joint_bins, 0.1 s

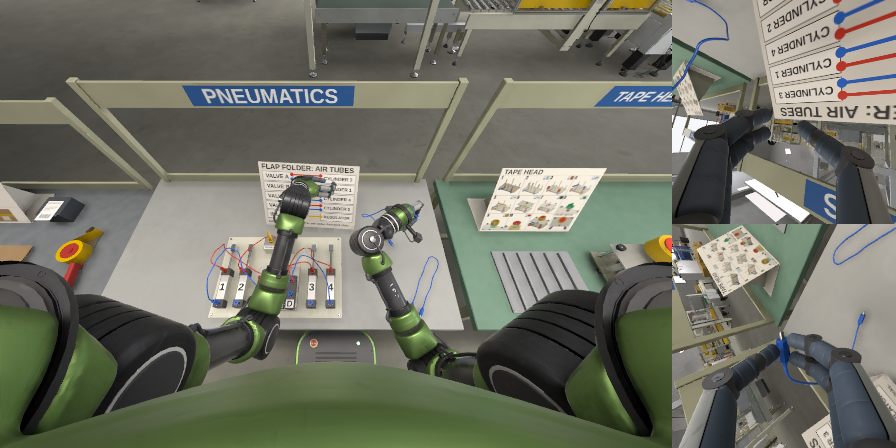R joints -28 -10 123 -87 -81 -113, 484 -249 327, 48 -61 -63, -39 50 -78, 8, tips 0 -13 144, 12 12 146, -12 12 146. L joints -16 4 110 -20 -54 -90, 640 35 296, 60 -58 -55, 67 74 -6, 27, tips 0 23 146, 12 -22 146, -12 -22 147. Torso joints 798. Base. Head 0 60. Camera 99 0 937, 50 0 -87, 0 -100 0

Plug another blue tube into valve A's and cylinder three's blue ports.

127 131 132 115 130 121 0 128 128 128 128 128 128 128 128 128 124 125 127 125 131 132 55 128 128 128 128 128 128 128 128 128 128 128 128 128 128 128
